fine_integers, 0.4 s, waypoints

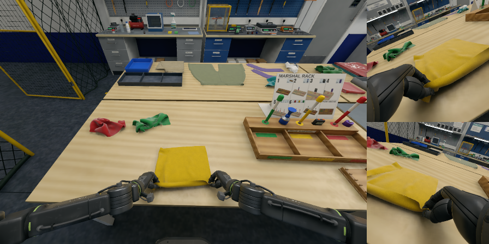R 357 -123 28, 1 43 -91, 100 -2 1, 0, tips 13 37 104, 18 46 105, 3 45 104, -11 40 102, -23 42 92. L 352 116 23, -1 -35 -94, -100 2 1, 0, tips 13 -36 105, 19 -43 106, 2 -42 105, -11 -39 103, -23 -40 92. Base. Head 0 45. Camera 133 0 636, 71 0 -71, 0 -100 0
35658,-12252,2801,-19956,-19670,-4508,0,1255,3690,10365,1783,4585,10522,326,4470,10413,-1056,3989,10232,-2318,4162,9197,35163,11571,2342,20053,-20374,3596,0,1280,-3614,10497,1867,-4314,10553,243,-4181,10536,-1076,-3861,10256,-2277,-4008,9217,0,0,0,-7,7855

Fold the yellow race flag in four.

35612,-12237,2790,-19963,-19691,-4478,0,1388,4588,10038,1727,3921,10288,357,4364,10380,-1056,4032,10234,-2308,4208,9197,35062,11604,2068,20113,-20420,3480,0,1412,-5006,9967,1704,-3394,10164,318,-3779,10336,-1076,-3856,10256,-2269,-4006,9216,-2,9,0,-5,7855
